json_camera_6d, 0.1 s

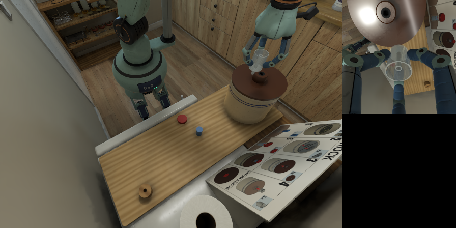R 263 -162 480, 8 56 83, -30 80 -51, 32, tips 0 -24 146, 20 12 146, -21 11 146. Base. Camera 647, -8 -56 -83
{"arm": {"position": [0.263, -0.162, 0.480], "rotation": [0.952, 0.206, -0.226, -0.296, 0.805, -0.515], "gripper": 0.032, "thumb": [0.000, -0.024, 0.146], "index": [0.020, 0.012, 0.146], "middle": [-0.021, 0.011, 0.146]}, "base": [0.000, 0.000, 0.000]}

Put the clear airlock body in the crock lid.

{"arm": {"position": [0.291, -0.181, 0.490], "rotation": [0.952, 0.204, -0.227, -0.295, 0.807, -0.511], "gripper": 0.017, "thumb": [0.000, -0.006, 0.137], "index": [-0.003, -0.002, 0.133], "middle": [0.003, -0.002, 0.132]}, "base": [0.000, 0.000, 0.000]}
